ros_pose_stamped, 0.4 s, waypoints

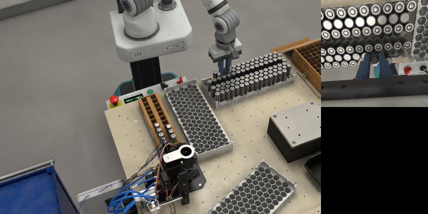R 463 256 87, 0 0 -100, 14 -99 0, 17. Camera 1484 -107 1144, -65 6 -76, 21 97 -9
pose: {position: {x: 0.4630, y: 0.2561, z: 0.0870}, orientation: {x: -0.998, y: -0.070, z: 0.001, w: 0.000}}
gripper: {position: 0.0169}

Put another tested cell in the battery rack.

pose: {position: {x: 0.4645, y: 0.2570, z: 0.0850}, orientation: {x: -0.998, y: -0.070, z: 0.000, w: 0.000}}
gripper: {position: 0.0000}
